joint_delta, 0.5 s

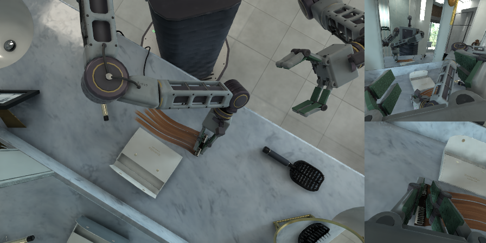R joints 88 14 -116 94 -137 101 133, 609 -99 37, 58 -58 -57, -70 -71 1, 16. L joints 26 28 -2 120 -80 69 -9, 529 106 382, 24 -97 -7, -88 -25 41, 112. Torso joints 385. Camera 590 -168 944, -9 3 -100, 25 97 0

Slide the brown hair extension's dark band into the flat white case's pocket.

R585591516630490469422493 L500500500501500500501500
